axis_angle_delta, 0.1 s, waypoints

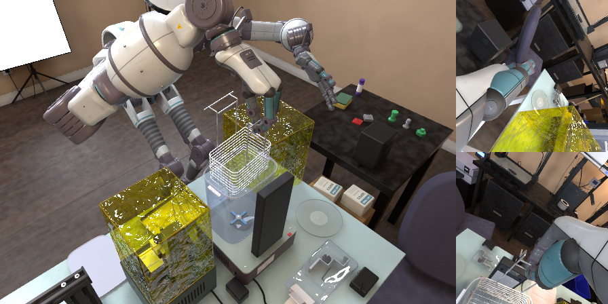R 832 -245 492, 7 0 -100, 100 1 7, 0, tips 21 54 151, 29 66 154, 6 68 153. L 630 221 288, 33 -91 -25, -77 -41 49, 35, tips 72 -128 91, 38 -177 120, 6 -189 125. Camera 1220 -683 934, -55 49 -68, 66 75 1

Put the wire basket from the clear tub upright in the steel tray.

right position: -2.1 -0.4 4.5; rotation: -0.25 -0.96 -0.11 0.5; thumb: 0.1 0.7 -0.3; index: 0.0 -0.7 -0.3; middle: 0.0 -0.3 -0.1
left position: 0.0 0.0 0.0; gripper: 3.5; thumb: 0.0 0.0 0.0; index: 0.0 0.0 0.0
